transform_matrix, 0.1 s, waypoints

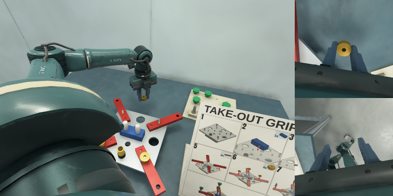R 310 -421 167, 0 0 -100, -68 -73 0, 60. L 410 479 85, 1 0 -100, 97 -23 1, 29. Base. Head 50 40. Camera 84 65 522, 49 59 -64, 76 -64 0
right matrix: 0.734 -0.679 0.003 0.310 -0.679 -0.734 -0.002 -0.421 0.004 0.000 -1.000 0.167; gripper: 0.060
left matrix: 0.231 0.973 0.010 0.410 0.973 -0.231 0.004 0.479 0.006 0.009 -1.000 0.085; gripper: 0.029
base: 0.000 0.000 0.000
head: 0.871 0.699

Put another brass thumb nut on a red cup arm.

right matrix: 0.736 -0.677 0.003 0.309 -0.677 -0.736 0.000 -0.421 0.003 -0.002 -1.000 0.167
left matrix: -0.324 0.946 0.000 0.340 0.946 0.324 -0.007 0.473 -0.007 -0.003 -1.000 0.115; gripper: 0.000
head: 0.864 0.697
